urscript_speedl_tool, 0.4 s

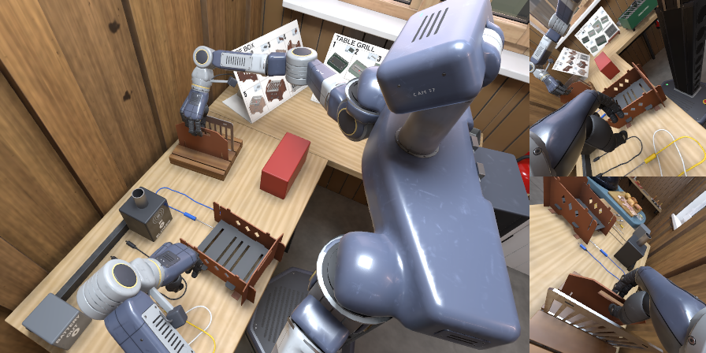R -163 783 780, 0 100 0, -33 0 -94, 12, tips 15 34 125, 24 62 125, 7 61 125, -10 40 66, -21 39 59. L -122 702 235, 0 100 0, -54 0 -84, 22, tips 15 -28 124, 24 -66 125, 6 -65 125, -10 -40 66, -22 -39 59. Base. Camera 1793, 6 80 60, 100 -8 0

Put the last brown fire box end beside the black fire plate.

speedl(in_tool([0.000, 0.000, 0.000, 0.00, 0.00, 0.00]), a=5) # right
rq_move(255) # right
set_thumb([-0.002, 0.015, 0.000]) # right
set_index([0.000, -0.013, 0.000]) # right
set_middle([0.000, -0.016, 0.000]) # right
set_ring([0.000, 0.000, 0.000]) # right
set_little([0.000, 0.000, 0.000]) # right
speedl(in_tool([0.000, 0.000, 0.000, 0.00, 0.00, 0.00]), a=5) # left
rq_move(197) # left
set_thumb([0.000, 0.000, 0.000]) # left
set_index([0.000, 0.000, 0.000]) # left
set_middle([0.000, 0.000, 0.000]) # left
set_ring([0.000, 0.000, 0.000]) # left
set_little([0.000, 0.000, 0.000]) # left
set_base([0.000, 0.000, 0.000])
